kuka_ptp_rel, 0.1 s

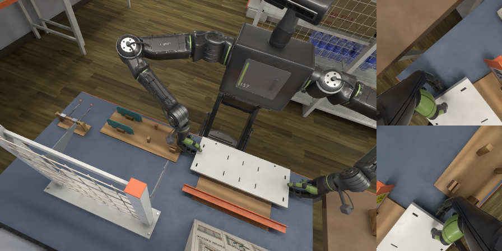R joints 88 63 -117 128 80 -49 154, 329 -138 850, 0 84 -54, 0 -54 -84, 32, tips 15 23 124, 24 70 125, 7 70 125, -10 40 66, -21 39 60. L joints 59 86 -83 118 95 -59 115, 327 294 851, 0 -84 -54, 0 -54 84, 32, tips 15 -23 124, 24 -70 125, 6 -70 125, -10 -40 66, -22 -39 59. Torso joints 415. Base. Camera 740 -114 1632, -55 -11 -83, -35 93 11

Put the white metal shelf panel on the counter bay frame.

R: PTP_REL {A1 -0.58, A2 0.19, A3 0.00, A4 -0.25, A5 -0.02, A6 1.11, A7 -0.62}
L: PTP_REL {A1 -0.39, A2 -0.19, A3 -0.19, A4 -0.62, A5 0.85, A6 0.79, A7 -1.03}
L: GRIP(31.7)
